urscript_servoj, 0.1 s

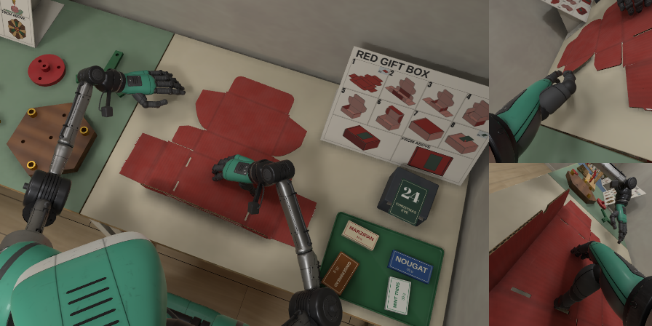R joints 54 32 -43 93 78 -77 -47, 521 -61 15, 4 3 -100, 7 100 4, 96, tips 15 -13 122, 21 106 124, 4 106 126, -13 107 122, -28 104 102. L joints 62 25 -14 50 69 -73 -68, 690 262 13, 17 -13 -98, -52 83 -20, 35, tips 55 -91 68, 27 -143 97, 4 -140 111, -16 -128 108, -36 -118 89. Torso joints 181. Base. Camera 91 -219 1226, 38 12 -92, 34 -94 2
servoj([0.9507, 0.5541, -0.7507, 1.6220, 1.3572, -1.3411, -0.8209]) # right
rq_move(0) # right
set_thumb([0.015, -0.013, 0.122]) # right
set_index([0.021, 0.106, 0.124]) # right
set_middle([0.004, 0.106, 0.126]) # right
set_ring([-0.013, 0.107, 0.122]) # right
set_little([-0.028, 0.104, 0.102]) # right
servoj([1.0780, 0.4306, -0.2482, 0.8744, 1.2042, -1.2806, -1.1815]) # left
rq_move(161) # left
set_thumb([0.055, -0.091, 0.068]) # left
set_index([0.027, -0.143, 0.097]) # left
set_middle([0.004, -0.140, 0.111]) # left
set_ring([-0.016, -0.128, 0.108]) # left
set_little([-0.036, -0.118, 0.089]) # left
set_torso([0.181])
set_base([0.000, 0.000, 0.0000])

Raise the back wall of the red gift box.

servoj([0.9410, 0.5416, -0.7678, 1.5805, 1.3590, -1.3420, -0.8628]) # right
rq_move(18) # right
set_thumb([0.008, -0.006, 0.122]) # right
set_middle([0.008, 0.100, 0.128]) # right
servoj([1.0920, 0.4249, -0.2510, 0.8508, 1.2028, -1.2792, -1.1902]) # left
rq_move(153) # left
set_middle([0.004, -0.146, 0.108]) # left
set_ring([-0.017, -0.134, 0.105]) # left
set_little([-0.038, -0.123, 0.085]) # left
set_torso([0.180])
